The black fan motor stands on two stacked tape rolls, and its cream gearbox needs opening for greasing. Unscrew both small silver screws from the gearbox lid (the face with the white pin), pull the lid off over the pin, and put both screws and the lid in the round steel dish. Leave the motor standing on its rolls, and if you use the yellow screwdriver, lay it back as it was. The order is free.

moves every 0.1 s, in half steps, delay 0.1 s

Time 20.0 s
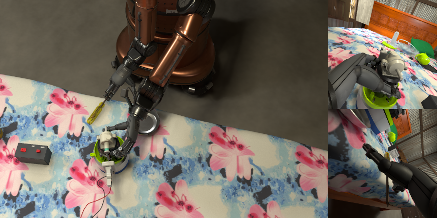C563 R457819432467594489443471424039t590538556i518591603m504588604r492532549e488709476 L461783364413534465462501593072t513509604i518423605m503424605r489419602e528731459

Ri502507496m500484501 Lt500470503i500516500m500507500r500504501
Ri502507496 Lt502454497i499524497m500511498r500507501
Ri502507496 Lt502455493i499524496m500512498r500507500
Ri500507496m501489501 Lt502457491i499526495m500513497
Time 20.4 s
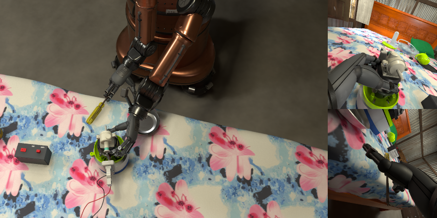C563 R457819432466593489443470424038t590538556i520596602m503583604r492532549e488709476 L461783364413534465463501593056t513496606i517428606m503427605r489422602e528731459

Ri499507496 Li500527495m500514497r501507500
Ri497507495m501496500
Ri496507495
Ri496507495m500498500
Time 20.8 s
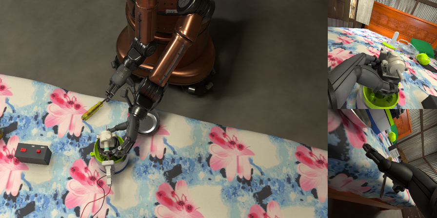C563 R457820432467594490442471423036t590538556i520601598m504573605r492532549e488710476 L461783364413534465462501593056t513496606i518428606m503428605r490423602e528731459

R500498500i497507495
Ri500507495
Ri503505496
Ri503499501
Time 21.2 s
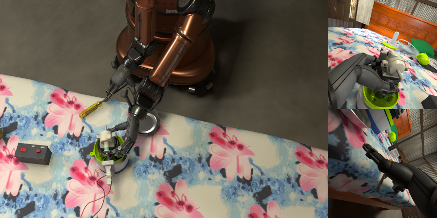C563 R457819432467594490442471423039t590538556i517608594m504571605r492532549e488709476 L461783364413534464462501593056t513496606i518428606m503428605r490423602e528731459

Ri502497502
R500494500
R500482500
R500458500
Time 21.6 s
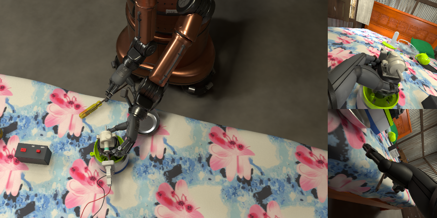C563 R457818432467594490442471423037t590538556i519606595m504571605r492532549e488709476 L461783364413534464462501593056t513496606i518428606m503428605r490423602e528731459

R500432500
R500436500
R500468502
hold
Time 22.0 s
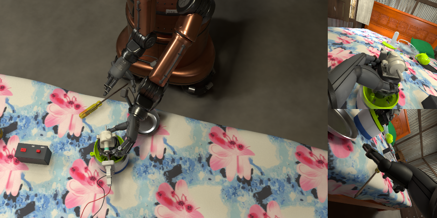C563 R457807432467594489442471424037t590538556i519606595m504571605r492532549e488697477 L461783364413534464462501593056t513496606i518428606m503428605r490423602e528731459

R500500500
hold
R493496495502488498500t490488520i498466510m500499500r499502530
R482492483508468495500t473478536r497535553
R472490478509456493500t450474542i499471507r497541548
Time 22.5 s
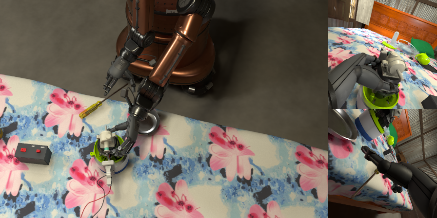C563 R456806431469594489448473419035t586532567i518590603m504571605r492528564e487696477 L461783364413534465462501593056t513496606i518428606m503428605r490423602e528731459

R470490477511452491500t431478530i500491501
R472490476511452491500t446489515i500499500
R470488477511452491500t470499505i500495500m500497500
R470490475511452491500t489495500i500498500m499500500
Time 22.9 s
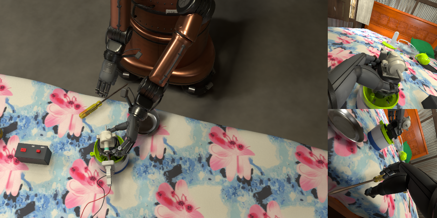C563 R451804426479597488479484404051t518507605i518572605m504570605r489570602e473691475 L461783364413534465462501593056t513496606i518428606m503428605r490423602e528731459

R469494473509450491500t497497499
R469498473509450491500t498498499m500501500
R469504471511452491500t499502499 Li499526495m501512498r500506500
R472506474509458493500t500506500i500496500m500498500
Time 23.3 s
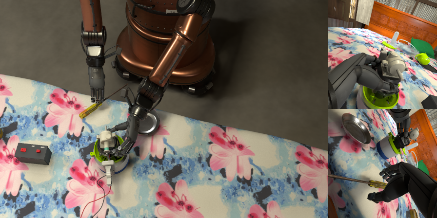C563 R445804420489599491515493401052t513505605i518570605m503570605r489570602e449689477 L461783364413534465462501593056t513496606i518428606m503428605r490423602e528731459

R474504480506468495500t501521498i499488499m500494499
R480504484506476495500t500502500i500501500m500501500
R487508487506478495500t500497500i500504500m500502500
R485506485504478496500
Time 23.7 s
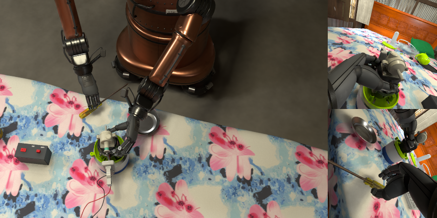C563 R440806416495600495537498407038t513516604i517565605m503568605r489570602e426697484 L461783364413534465462501593056t513496606i518428605m504428605r489423602e528731459

R476504482504476498500
R472502480504476498500
R476504482505476493500
R485504489505478493500
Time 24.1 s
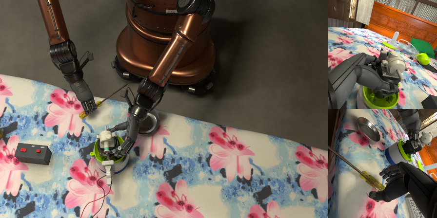C563 R436807412498600498554500416047t513509604i518569605m503570605r489570602e410719496 L461783364413534465462501593056t513496606i518428605m504428605r489423602e528731459

hold
hold
hold
hold
R508510495
